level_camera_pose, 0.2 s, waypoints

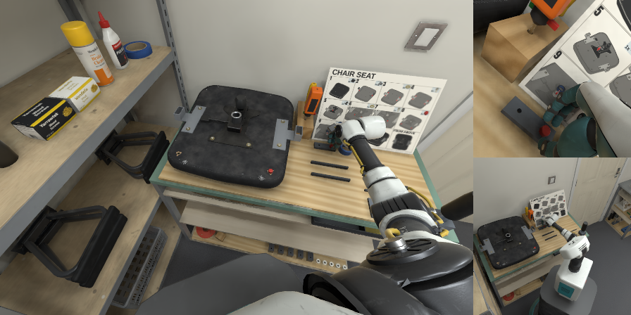R 413 629 581, 0 100 2, 7 -2 100, 22, tips 15 28 124, 24 65 125, 6 66 126, -10 40 66, -21 39 59. Base. Head -20 50. Camera 677, 0 78 63, 100 0 0
R603657395500600502507498600022t500500500i500500500m500500500r500500500l500500500 B500500500 E500500

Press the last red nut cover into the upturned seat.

R603659395500600501506499600022t500499501i500500501r500501499l499500500
